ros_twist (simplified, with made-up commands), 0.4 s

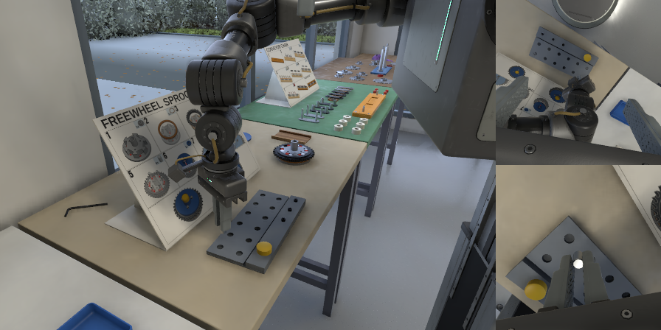R 455 51 943, 1 0 -100, 72 -69 0, 12. L 316 18 1345, 0 0 -100, 0 100 0, 110. Base. Camera 296 588 1358, 17 -87 -45, -98 -19 0

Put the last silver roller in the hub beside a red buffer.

right_twist: {linear: {x: -0.039, y: -0.231, z: 0.018}, angular: {x: 0.00, y: 0.00, z: 0.00}}
right_gripper: {position: 0.000}
left_twist: {linear: {x: 0.000, y: 0.000, z: 0.000}, angular: {x: 0.00, y: 0.00, z: 0.00}}
left_gripper: {position: 0.110}
cmd_vel: {linear: {x: 0.000, y: 0.000}, angular: {z: 0.000}}
